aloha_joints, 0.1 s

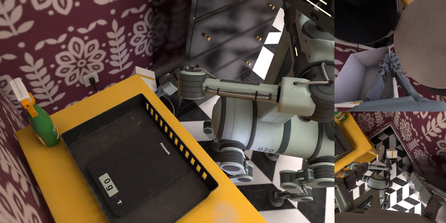R joints 151 33 -102 84 126 -101 53, 480 -125 1165, 33 8 -94, 2 -100 -8, 116. L joints 75 -9 -128 73 -139 80 -59, 592 -47 492, 67 31 -67, -28 95 17, 2. Torso joints 208. Camera 426 675 1466, 5 -57 -82, -99 -16 4
[1.314, -0.164, -2.241, 1.280, -2.422, 1.402, -1.035, 0.01, 2.640, 0.574, -1.784, 1.464, 2.207, -1.768, 0.921, 1.00, 0.208]

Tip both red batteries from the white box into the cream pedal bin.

[1.272, -0.202, -2.279, 1.271, -2.496, 1.487, -0.888, 0.00, 2.640, 0.574, -1.784, 1.464, 2.207, -1.767, 0.921, 1.00, 0.208]
